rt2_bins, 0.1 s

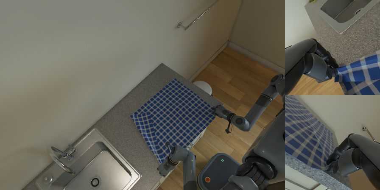R 409 -132 936, 42 -16 -89, 90 -6 44, 0, tips 14 39 124, 24 49 125, 6 51 126, -13 48 121. L 414 410 947, 0 -1 -100, -9 -100 1, 0, tips 15 -39 123, 24 -52 125, 6 -51 126, -13 -47 121. Camera 250 567 2276, 42 -30 -86, -71 -70 -11

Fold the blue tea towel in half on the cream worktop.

0 128 128 128 128 128 128 255 128 128 128 128 128 128 128 128 128 128 128 128 128 128 128 128 128 128 254 128 131 131 129 125 129 128 126 129 128 127 128
